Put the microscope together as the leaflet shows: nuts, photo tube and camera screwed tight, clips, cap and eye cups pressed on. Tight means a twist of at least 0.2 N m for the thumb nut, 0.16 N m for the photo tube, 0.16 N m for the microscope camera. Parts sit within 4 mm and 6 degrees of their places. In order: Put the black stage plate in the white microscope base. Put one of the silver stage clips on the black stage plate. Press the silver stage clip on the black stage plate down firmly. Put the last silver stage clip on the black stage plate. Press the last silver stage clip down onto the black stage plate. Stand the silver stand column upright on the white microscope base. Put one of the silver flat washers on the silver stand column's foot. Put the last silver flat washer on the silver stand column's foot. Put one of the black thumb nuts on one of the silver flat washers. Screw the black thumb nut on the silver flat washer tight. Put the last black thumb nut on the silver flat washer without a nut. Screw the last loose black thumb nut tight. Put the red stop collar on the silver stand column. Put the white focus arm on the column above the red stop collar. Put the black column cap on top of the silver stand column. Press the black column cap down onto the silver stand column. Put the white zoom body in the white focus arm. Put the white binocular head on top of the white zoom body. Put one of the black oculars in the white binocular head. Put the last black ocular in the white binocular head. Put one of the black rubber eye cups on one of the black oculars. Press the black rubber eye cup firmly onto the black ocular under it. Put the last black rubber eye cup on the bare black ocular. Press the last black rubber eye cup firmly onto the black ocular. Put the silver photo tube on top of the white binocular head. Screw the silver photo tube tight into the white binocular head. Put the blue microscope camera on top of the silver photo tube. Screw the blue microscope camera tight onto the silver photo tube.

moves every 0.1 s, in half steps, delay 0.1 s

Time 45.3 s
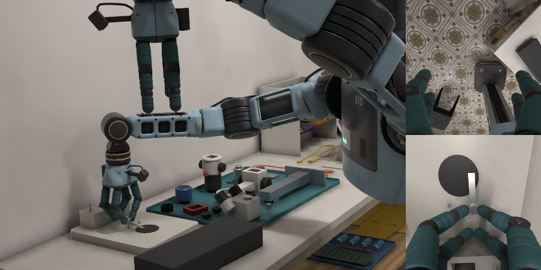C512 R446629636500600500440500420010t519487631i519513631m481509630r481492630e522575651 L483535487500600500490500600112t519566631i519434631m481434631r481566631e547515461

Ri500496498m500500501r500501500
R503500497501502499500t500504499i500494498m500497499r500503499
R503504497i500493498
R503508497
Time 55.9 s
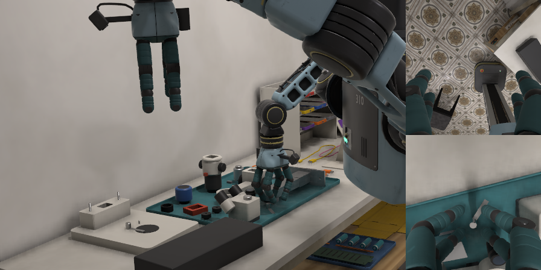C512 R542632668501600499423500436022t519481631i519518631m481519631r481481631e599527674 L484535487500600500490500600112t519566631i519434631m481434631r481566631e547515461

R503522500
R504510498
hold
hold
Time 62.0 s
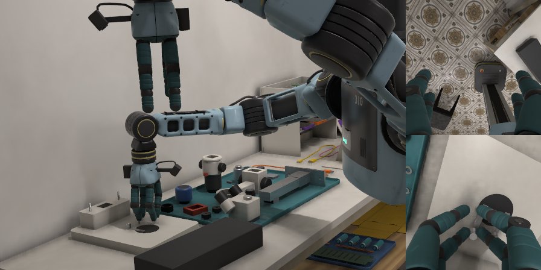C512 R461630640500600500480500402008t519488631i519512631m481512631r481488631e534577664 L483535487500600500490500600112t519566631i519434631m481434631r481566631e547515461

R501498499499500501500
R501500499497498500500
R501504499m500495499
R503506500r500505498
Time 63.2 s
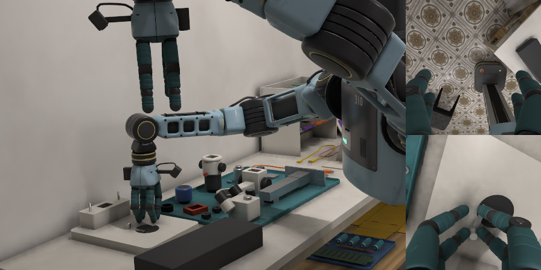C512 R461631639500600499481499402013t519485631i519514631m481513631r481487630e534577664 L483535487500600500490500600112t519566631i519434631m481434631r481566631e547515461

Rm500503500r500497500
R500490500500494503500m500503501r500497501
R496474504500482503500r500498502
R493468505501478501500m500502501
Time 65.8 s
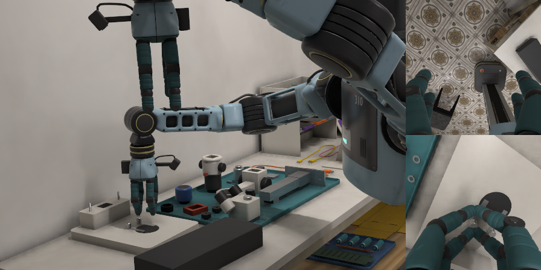C512 R460627640500600499492499400000t519497630i519507631m481505631r481495631e534576664 L483535487500600500490500600112t519566631i519434631m481434631r481566631e547515461

R500512500t500524483i500463471r500538469
R503514500m500463470
R503514500
R504512498
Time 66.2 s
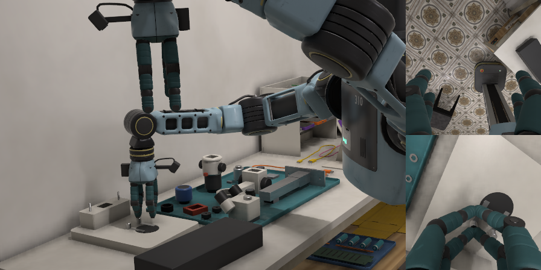C512 R460629640500600499492499400000t519498630i519507631m481505631r481496631e534576664 L483535487500600500490500600112t519566631i519434631m481434631r481566631e547515461

R504510498501500499500
hold
Rr500537469
hold
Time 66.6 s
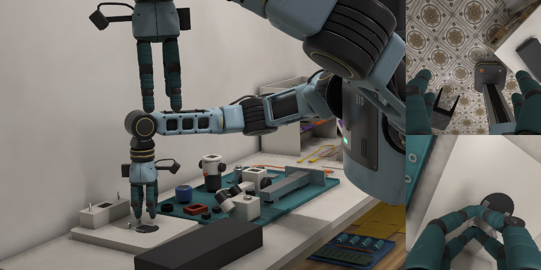C512 R460629640499600500492500400000t519498630i519507631m481505631r481496631e534577664 L484535487500600500490500600112t519566631i519434631m481434631r481566631e547515461

hold
R503494500
R503480500
R503468500
R504460501
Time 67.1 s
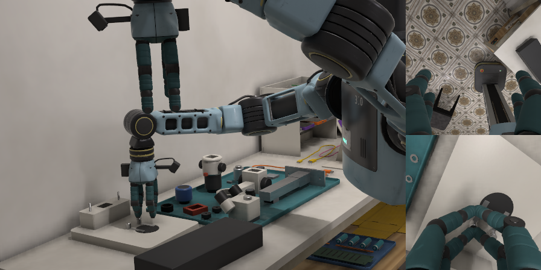C512 R460628640500600500492500400000t519498630i519507631m481505631r481496631e533576664 L483535487500600500490500600112t519566631i519434631m481434631r481566631e547515461

R506470500
hold
R501494499
hold
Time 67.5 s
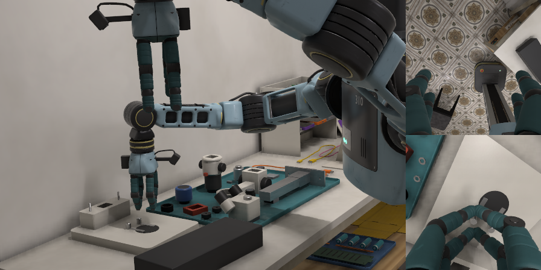C512 R460624640500600500492500400000t519498630i519507631m481505631r481496631e533575664 L484535487500600500490500600112t519566631i519434631m481434631r481566631e547515461

hold
hold
R522492514500504503500t500519487i500468476m500467475r500532475
R544484531500508503500t500498497i500491492m500491492r500509492
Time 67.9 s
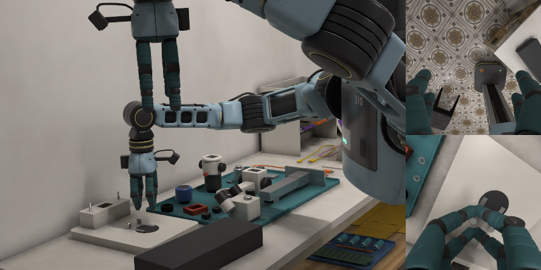C512 R460623640500600500492500400000t519498630i519507631m481505631r481496631e533575664 L483535487500600500490500600112t519566631i519434631m481434631r481566631e547515461

R577478555500524506500t500477502i500521501m500523501r500476501
R602474572502540507500t500466502i500534501m500535500r500466500
R623476585502558510500t500469502r500467501
R633478591504570511500
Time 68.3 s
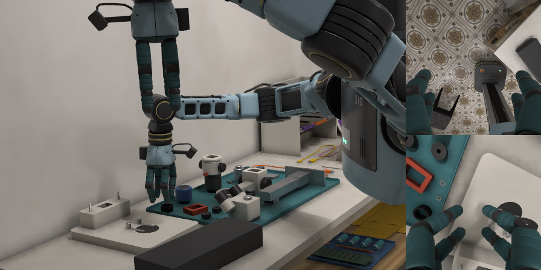C512 R472620650496600501477500403039t519472632i519527632m481527632r481474632e544571674 L483535487500600500490500600112t519566631i519434631m481434631r481566631e547515461

R639482594508582512500
R642482593509590514500m500503500e640342520
R640484592511598512500t500499500
R640486592512604511500
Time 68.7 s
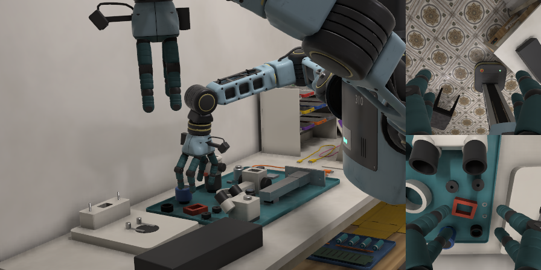C512 R494618666490599509436500423063t519461631i519540631m481540631r481460631e569548683 L484535487500600500490500600112t519566631i519434631m481434631r481566631e547515461

R639488594516606509500
R638490595517608507500
R638490595520606504500
R639490594520604502500
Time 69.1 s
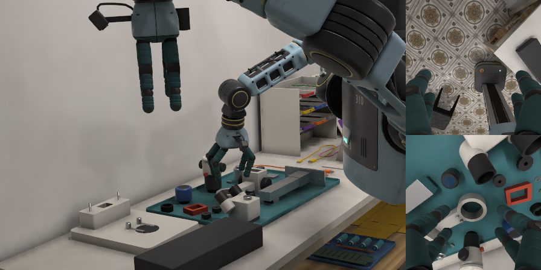C512 R517616682493597523403500474064t519460631i519540631m481540631r481460631e587529679 L484535487500600500490500600112t519566631i519434631m481434631r481566631e547515461

R636490594518598497500
R633492597518594495500
R631498600517586493500
R629506596515576492500
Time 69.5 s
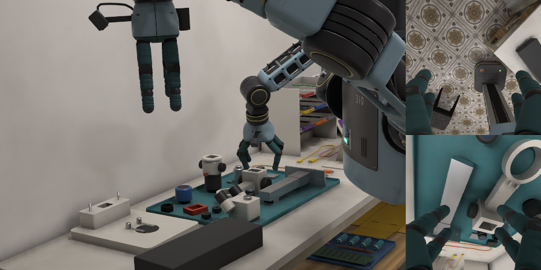C512 R539615698510594532404500529064t519460631i519540631m481540631r481460631e596520672 L484535487500600500490500600112t519566631i519434631m481434631r481566631e547515461

R623516587511558494500e519494488
R612526575510540495500
R586536557505522497500
R558538538
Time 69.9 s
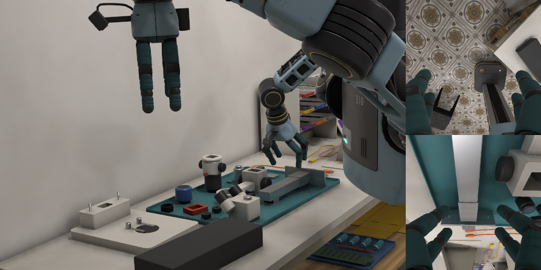C512 R559618712523592532419500558064t519460631i519540631m481540631r481460631e600518669 L484535487500600500490500600112t519566631i519434631m481434631r481566631e547515461

R528528520
R512514508
hold
hold
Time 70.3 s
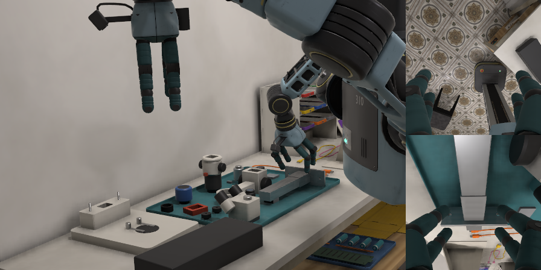C512 R564622716525591532420501560064t519460631i519540631m481540631r481460631e599520670 L483535487500600500490500600112t519566631i519434631m481434631r481566631e547515461

hold
R500526497
R500552497
R500564497
R501554499
